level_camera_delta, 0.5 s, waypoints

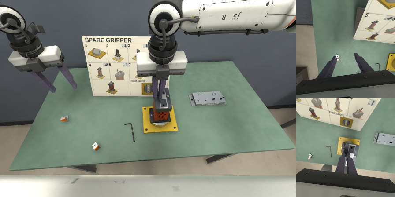R 34 359 273, 0 100 0, 100 0 7, 8. L -352 388 338, 0 100 1, 97 0 25, 74. Base. Head 0 54. Camera 1358, 0 81 58, 100 0 0

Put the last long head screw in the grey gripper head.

R501500501500499501517 L500499500499500500500 B500500500 E500500
